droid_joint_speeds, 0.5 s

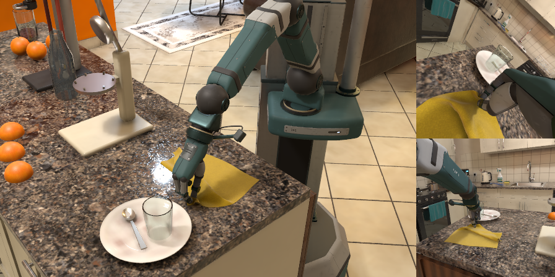R joints 31 28 89 26 5, 619 -311 13, 3 5 -100, 82 -57 -1, 0, tips 16 39 123, 17 54 123, 6 45 63. Torso joints 492. Camera 1475 -203 758, -83 -7 -56, -8 100 0

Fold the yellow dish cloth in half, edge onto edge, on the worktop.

[-0.03, -0.19, 0.04, 0.13, 0.07, 0.99, 0.000, 0.000, 0.000, 0.000, 0.000, 0.000, 0.000, 0.000, 0.000, 0.000]
